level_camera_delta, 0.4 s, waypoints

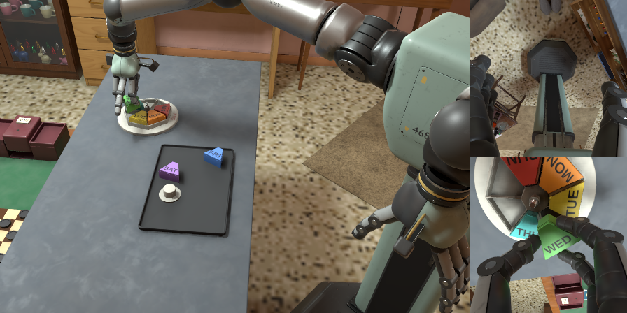R -283 748 1098, 0 100 0, -18 0 -98, 103, tips 0 -18 145, 23 18 147, 0 103 128, -23 17 146. L 263 521 369, 0 100 0, -71 0 71, 126, tips 0 76 145, 23 -74 147, 0 -74 147, -23 -74 147. Base. Camera 836, 2 67 75, 100 -4 0

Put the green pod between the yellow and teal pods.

R499510501498499500485t500505499i500497499m500500500r500495499 L500500500500500500500 B500500500
